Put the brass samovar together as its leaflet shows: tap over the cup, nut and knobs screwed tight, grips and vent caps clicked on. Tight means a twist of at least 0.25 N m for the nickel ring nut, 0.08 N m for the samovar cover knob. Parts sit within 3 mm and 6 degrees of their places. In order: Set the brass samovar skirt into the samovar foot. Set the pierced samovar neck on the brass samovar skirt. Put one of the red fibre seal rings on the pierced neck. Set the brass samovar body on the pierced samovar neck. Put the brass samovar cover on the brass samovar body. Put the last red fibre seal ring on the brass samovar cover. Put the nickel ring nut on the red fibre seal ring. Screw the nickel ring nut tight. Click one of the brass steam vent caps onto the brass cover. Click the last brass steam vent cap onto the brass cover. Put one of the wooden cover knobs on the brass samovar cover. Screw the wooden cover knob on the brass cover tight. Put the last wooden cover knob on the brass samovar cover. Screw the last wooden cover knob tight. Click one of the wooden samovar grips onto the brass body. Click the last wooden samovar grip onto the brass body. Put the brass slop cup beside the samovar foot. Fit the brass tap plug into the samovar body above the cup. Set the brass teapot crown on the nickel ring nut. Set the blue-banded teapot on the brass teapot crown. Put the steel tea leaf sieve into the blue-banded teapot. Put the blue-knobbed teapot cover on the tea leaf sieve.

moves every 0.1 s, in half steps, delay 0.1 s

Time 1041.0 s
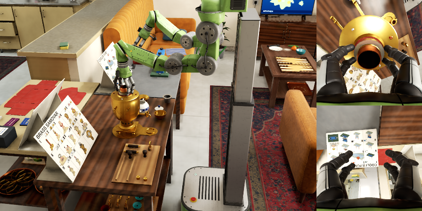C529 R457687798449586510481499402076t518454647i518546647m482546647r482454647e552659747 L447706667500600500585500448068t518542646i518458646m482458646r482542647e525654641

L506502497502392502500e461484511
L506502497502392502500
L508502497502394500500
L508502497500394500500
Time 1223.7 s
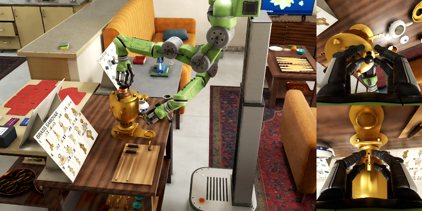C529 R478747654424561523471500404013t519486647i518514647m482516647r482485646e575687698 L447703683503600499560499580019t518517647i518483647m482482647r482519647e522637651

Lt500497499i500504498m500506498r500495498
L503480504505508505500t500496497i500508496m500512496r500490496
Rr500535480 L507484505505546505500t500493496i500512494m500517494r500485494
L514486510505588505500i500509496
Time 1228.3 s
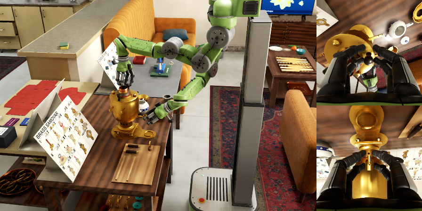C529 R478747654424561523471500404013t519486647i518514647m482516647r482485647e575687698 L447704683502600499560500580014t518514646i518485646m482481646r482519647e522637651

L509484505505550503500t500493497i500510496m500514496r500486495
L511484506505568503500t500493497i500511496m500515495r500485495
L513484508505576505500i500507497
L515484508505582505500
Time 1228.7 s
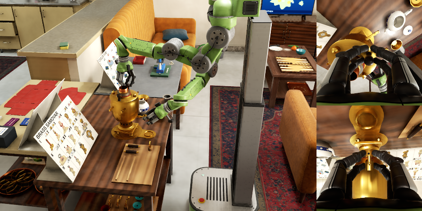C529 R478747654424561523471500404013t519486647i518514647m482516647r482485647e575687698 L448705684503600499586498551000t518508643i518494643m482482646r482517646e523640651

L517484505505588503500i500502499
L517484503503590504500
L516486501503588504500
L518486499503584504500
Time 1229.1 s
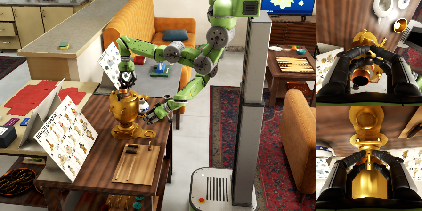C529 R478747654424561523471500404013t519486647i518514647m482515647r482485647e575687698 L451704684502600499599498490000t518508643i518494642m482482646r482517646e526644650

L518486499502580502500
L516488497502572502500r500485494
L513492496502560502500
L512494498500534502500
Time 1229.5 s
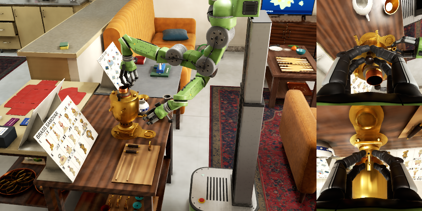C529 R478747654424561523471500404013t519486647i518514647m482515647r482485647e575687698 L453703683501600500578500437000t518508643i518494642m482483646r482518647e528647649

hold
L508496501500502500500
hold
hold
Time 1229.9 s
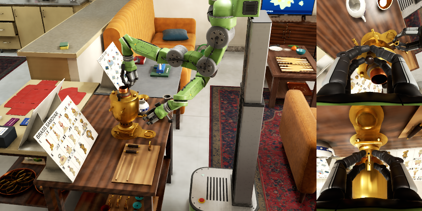C529 R478747654424561523471500404013t519486647i518514647m482515647r482485647e575687698 L453703683501600500571500429000t518508643i518494642m482483646r482518647e528648649

Rt500503500i500497500m500480491r500520491 L510496498500520502500
Rt500503499i500494498m500489496r500511496 L513496496500544502500
Rt500506498i500490496m500488496r500512496 L513496494500558500500
Rt500508496i500486494m500483494r500517494 L513496492498566500500
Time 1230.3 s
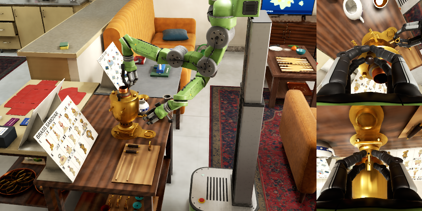C529 R478747654424561523471500404006t519488646i518510646m482516647r482484647e575687698 L454703683501600501554500416000t518508643i518494642m482483646r482518647e529649649

Rt500507497m500483493r500518493 L511496490498570502500
Ri500491496 L510496488500574502500
Ri500493496m500483493 L510496488500572500500
L506496489500568500500
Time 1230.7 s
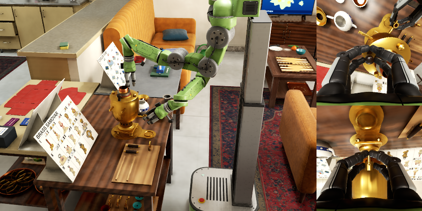C529 R478747654424561523470500404000t519493644i518506644m482516647r482483647e575687698 L455703680500600500503500400000t518508643i518494642m482483646r482518647e530652647

L507496491500562500500
L505498491500552502500
L503500493500532500500
Lt500499500
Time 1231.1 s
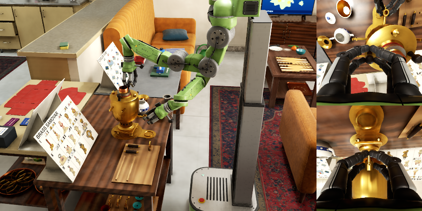C529 R478747654424561523470500404000t519493644i518506644m482516647r482483647e575687698 L454703679500600500462500407000t518508643i518494642m482484646r482518647e529654647

L508498499t500503501i500497501m500508497r500489495
Lt500510502i500489503m500500499r500498498
Rt499503499 Lt500514503i500484504m500494501r500504499
Ri500493497 Li500486503m500494501r500505499
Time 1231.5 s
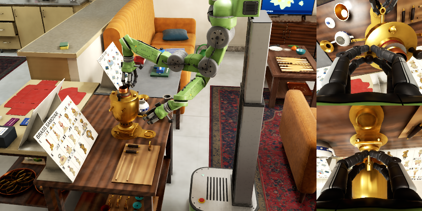C529 R478747654424561523470500404000t519493644i518506644m482516647r482483647e575687698 L454703678501600499460500408010t518514645i518488644m482482646r482518647e529653647

Lm500495501r500505500
Rt500503498 Lm500498500r500506500
Lt500501500
Lr500506500
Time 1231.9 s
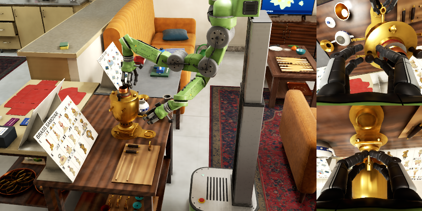C529 R478747654424561523471500404000t519493644i518506644m482516647r482483647e575687698 L454702679500600500460500408029t518523646i518477646m482477647r482521646e529653647

L510498496r500506501
L510494496500492500500
Rt500503499 L511494502500452500500r500506501e464486512
L512498510500412500500
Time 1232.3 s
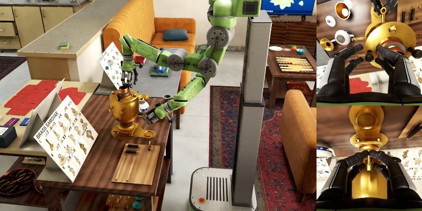C529 R478747654424561523471500404000t519493644i518506644m482516647r482483647e575687698 L454701679500600500474500403030t518523646i518477646m482477646r482524646e529653647

L511500514500394500500r500504501
L507500517500390500500r500502501
L503500516500390500500r500497500
L500500512500392502500e455474520
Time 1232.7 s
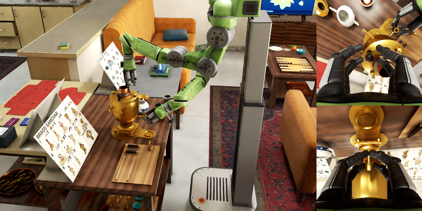C529 R478747654424561523470500404000t519493644i518506644m482516647r482483647e575687698 L454701683501600500553499415030t518523646i518477646m482477646r482527647e528647649

L500500510500392502500e454484518
L497502509500390500500
L495500505500390500500r500499500
L492498501500392502500
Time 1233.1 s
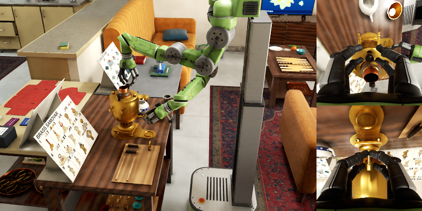C529 R478747654424561523471500404000t519493644i518506644m482516647r482483647e575688698 L451701685501600500598499481030t518523646i518477646m482477646r482524647e526642651

L491496497500392502500
L491492495501390504500
L491486493501390506500
L492482491501398506500t500498500i500502500m500502500r500497500
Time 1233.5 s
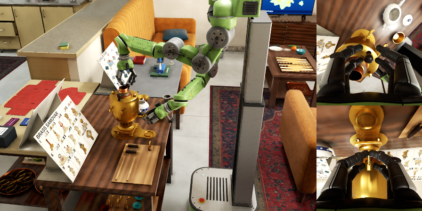C529 R478747654424561523471500404000t519493644i518506644m482516647r482483647e575688698 L448702684502600499580499560030t518523646i518477646m482477646r482523647e523637651

L495484495503436506500t500495500i500504500m500505500r500495500
L498486500i500504500r500494500
Rt500502499r500518492 L502486502t500496500i500504500m500499500r500494500
L502484502503500506500t500496500i500504500r500495500
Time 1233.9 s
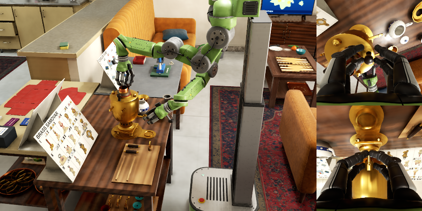C529 R478747654424561523471500404000t519493644i518506644m482516647r482483647e575688698 L447704683502600499560500580021t518518646i518481646m482481646r482518647e522637651

L502484502t500496500i500504500r500500499
L502482502503504506500t500499500i500501500m500502500r500496499
L505484503505524505500t500497498i500505498m500507498r500491497
L509484505505546503500t500494497i500510496m500513496r500486495
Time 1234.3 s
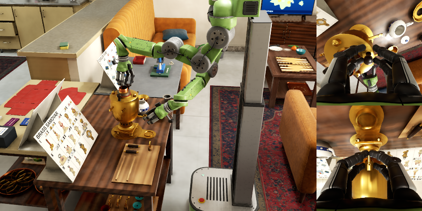C529 R478747654424561523471500404000t519493644i518506644m482516647r482483647e575688698 L447704683502600499565500576014t518514646i518485646m482480646r482516647e522638651

L511484506505560503500t500493497i500512495m500515495r500484494
L511484506505568505500m500515495
L513484506505574505500i500504498
L515484506503576504500
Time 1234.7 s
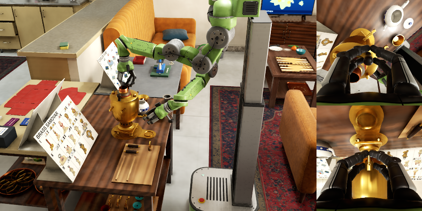C529 R478747654424561523471500404000t519493644i518506644m482516647r482483647e575688698 L449705684502600499593498537000t518509643i518495642m482480646r482516646e524641651

L515484504503578504500
L515484504505578503500
Rm500482492 L516484501505576503500
L514486502503570504500i500501500
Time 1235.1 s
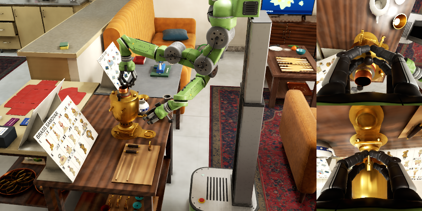C529 R478747654424561523471500404000t519492644i518506644m482515647r482483647e575688698 L452704684501600500598499480000t518508643i518495642m482480646r482516647e526644650

Ri500494497 L514486500500562502500
Rm500483493 L514488500500552502500
L510490500502532502500
hold
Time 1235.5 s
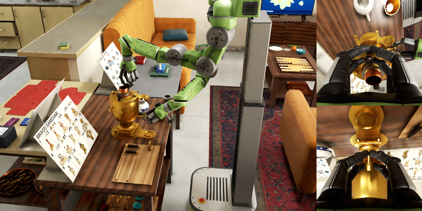C529 R478747654424561523471500404000t519492644i518506644m482515647r482483647e575688698 L453703684501600500584499446000t518508643i518494642m482482646r482517647e528647649

L509494503500502502500
Lr500483493e454542518
Le452540516
L507494503
hold
L508494501500504500500
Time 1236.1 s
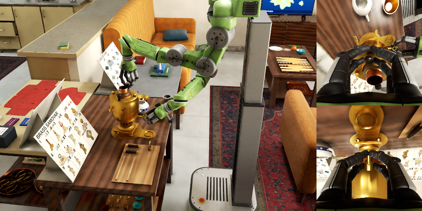C529 R478747654424561523470500404000t519492644i518506644m482515647r482483647e575688698 L453703684501600500584500445000t518508643i518494642m482482646r482517647e528647649

Rr500519492 L510496500500524502500
L514496498498546502500
L515494495498562502500
L515496493500572502500
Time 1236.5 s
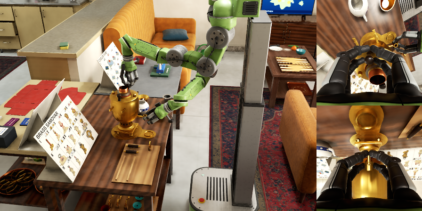C529 R478747654424561523471500404000t519492644i518506644m482515647r482483647e575688698 L453703683500600500568499427000t518508643i518494642m482482646r482518647e529648649

L513496492500576502500
L512496490500578500500
L511496490500578500500
L509496490500576500500
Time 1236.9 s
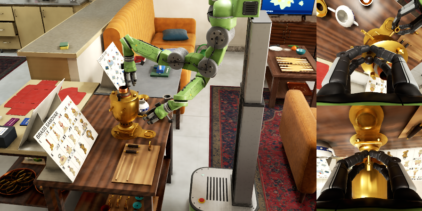C529 R478747654424561523470500404000t519492644i518506644m482515647r482483647e575688698 L455703681500600500518500402000t518508643i518494642m482482646r482518647e530652648

L507496491500568502500
L507496493500556502500
L505498495500534500500
Rt499502499
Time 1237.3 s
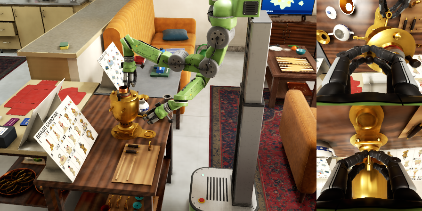C529 R479747654424561523471500404000t519492644i518506644m482515647r482483647e575688698 L455703679500600500473500404000t518508643i518494642m482483645r482518648e530654647

hold
hold
L506502499500500500500
hold
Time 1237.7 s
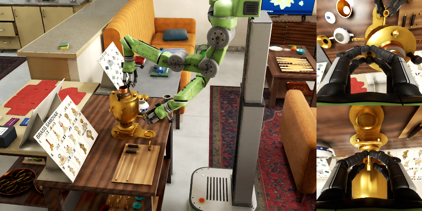C529 R478747654424561523471500404000t518492645i518506644m482515647r482483647e575688698 L455703679500600499470499404000t518508643i518494642m482483645r482518648e530654647

hold
hold
L506502499500500500500
hold
hold
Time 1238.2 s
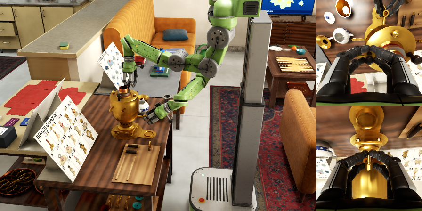C529 R478747654424561523471500404000t518492645i518506644m482515647r482483647e575688698 L455703679500600498470498405000t518508643i518494642m482483645r482518648e530654647

hold
Rt500502499 L504500499502500500500m500511496
L504496499504500499500t500503501i500496501m500507498r500489495
Rm500482492 L504492499t500510502i500488503m500499500r500498497
L504490499502494500500t500514503i500484504m500494501r500504498
L505488505500456500500i500487503m500494501r500505498
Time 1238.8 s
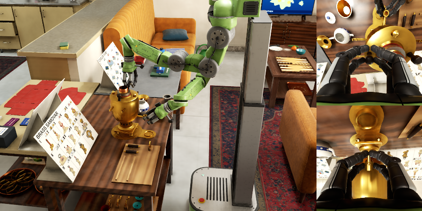C529 R478747654424561523471500404000t518492645i518506644m482515647r482483647e575688698 L455702679500600500471500404012t518515645i518488644m482482646r482519648e529653647

L508492511500416500500m500495501r500505499
L509498515500398500500r500504500
L507500515500394502500m500499500r500501500
L502500514500394502500e459476519
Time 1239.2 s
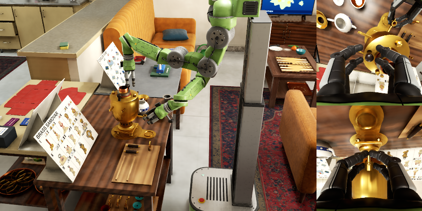C529 R478747654424561523471500404000t518492645i518506644m482515647r482483647e575688698 L454701682501600500531499405029t518523646i518478646m482477647r482523646e529647649

L500500512500394500500
L497500509500394500500
L497500507500394502500
L496500503500394502500
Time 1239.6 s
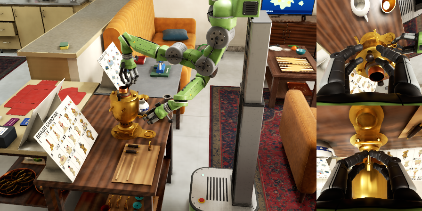C529 R478747654424561523471500404000t518492645i518506644m482515647r482483647e575688698 L452701684501600500590499457029t518523647i518478646m482477646r482523646e527642650

L494498501500394502500
L491494497500394502500
L489486496501394504500
L489482494501396506500
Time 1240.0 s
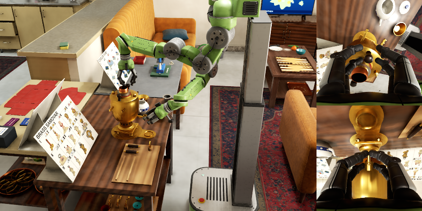C529 R478747654424561523471500404000t518492645i518506644m482515647r482483647e575688698 L449703684503600499594498535029t518523647i518478646m482477646r482523646e523637651

L489476494501404508500t500497500i500502500m500502500r500498500
L495480497503440508500t500495500i500504500m500505500r500493500
L498482500503478508500t500495500r500491500
L500484500t500495500i500504500m500499500r500496500
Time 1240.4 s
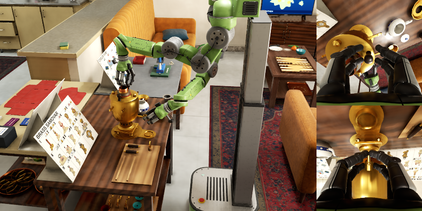C529 R478747654424561523471500404000t518492645i518506644m482515647r482483647e575688698 L447703683502600499561499579023t518519647i518480646m482480646r482520646e522637651

L502484502t500495500i500504500r500501500
Lt500497500i500504500
L502482502505504505500t500499499i500502499m500503499r500496499
L505482503505522505500t500497498i500506497m500508498r500490497
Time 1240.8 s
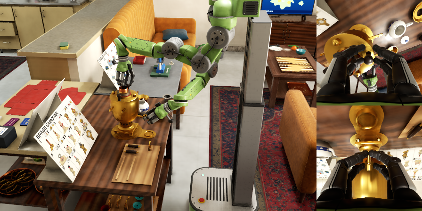C529 R478747654424561523471500404000t518492645i518506644m482515647r482483647e575688698 L447704683502600498560500580014t518514646i518484646m482480646r482519646e522637651

Ri500495498 L507484505505544505500t500493497i500510496m500513496r500486495
L509486507505560503500t500493497i500511496m500514496r500485495
L512486508505568503500
L514484510505572503500i500503499
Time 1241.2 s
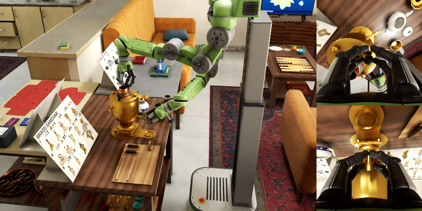C529 R478747654424561523471500404000t518492645i518506644m482515647r482483647e575688698 L449705683503600498583499555000t518508643i518494642m482482645r482516646e523640651

L514482510505574505500r500486495
L514480510505574505500
L512482510505572503500
L512482512505566503500
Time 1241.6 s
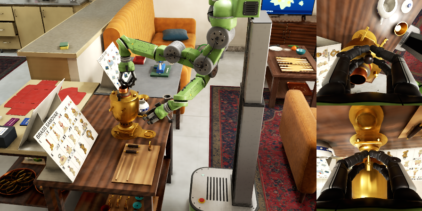C529 R478747654424561523470500404000t518492645i518506644m482515646r482483647e575688698 L451705683502600498600498505000t518508643i518494642m482482646r482514646e525643650

L512484512505556503500
L512486510503534504500m500513495
L510488511502514502500
hold
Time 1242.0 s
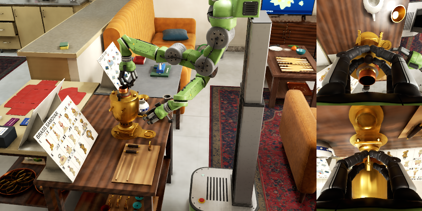C529 R478747654424561523470500404000t518492645i518506644m482515646r482483647e575688698 L451704683501600499597499474000t518508643i518494642m482482646r482516646e526645650

hold
L510496500500500502500
hold
hold
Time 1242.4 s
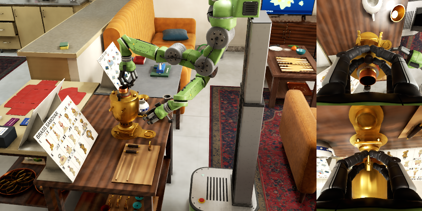C529 R478747654424561523470500404000t518492645i518506644m482515646r482483647e575688698 L451704683501600499597499474000t518508643i518494642m482482646r482515646e527645650

L509496505
L510498498500500502500
hold
hold
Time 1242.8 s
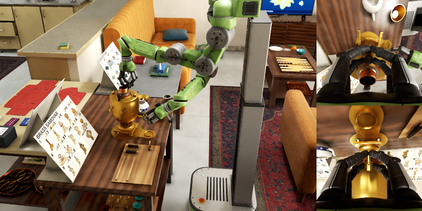C529 R478747654424561523471500404000t518492645i518506644m482515646r482483647e575688698 L452704683501600499597499474000t518508643i518494642m482482646r482515646e527645650

hold
L510498498
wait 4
L509494505t500499500i500501500m500513496r500489496
L508488511502502502500t500505502i500494502m500507498r500496498
